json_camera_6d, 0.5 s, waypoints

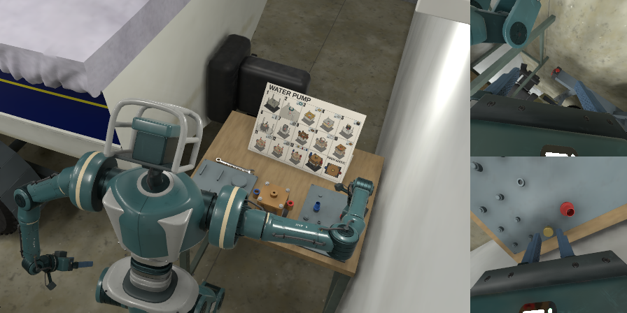R 415 248 1766, -6 69 72, 60 -55 58, 31. L -622 423 1933, 57 13 81, -82 -1 58, 110. Base. Camera 2283, 6 -69 -72
{"right": {"position": [0.415, 0.248, 1.766], "rotation": [-0.796, -0.470, 0.381, 0.602, -0.554, 0.575], "gripper": 0.031}, "left": {"position": [-0.622, 0.423, 1.933], "rotation": [-0.087, 0.991, -0.101, -0.817, -0.013, 0.577], "gripper": 0.110}, "base": [0.000, 0.000, 0.000]}

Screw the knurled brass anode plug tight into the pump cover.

{"right": {"position": [0.414, 0.264, 1.779], "rotation": [-0.796, -0.470, 0.381, 0.602, -0.554, 0.575], "gripper": 0.031}, "left": {"position": [-0.622, 0.423, 1.933], "rotation": [-0.087, 0.991, -0.101, -0.816, -0.013, 0.577], "gripper": 0.110}, "base": [0.000, 0.000, 0.000]}
